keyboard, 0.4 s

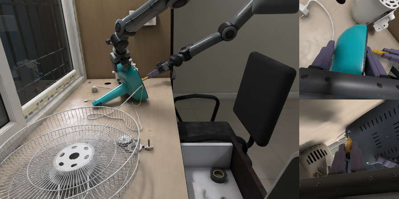R -14 392 1270, -85 36 -38, 26 -34 -90, 12. L -171 295 1145, -12 76 64, 84 -26 47, 60. Base. Camera 461, -1 40 92, 100 3 0

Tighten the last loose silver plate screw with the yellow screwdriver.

R> f1 k40 e19 l18 x12 L> x36
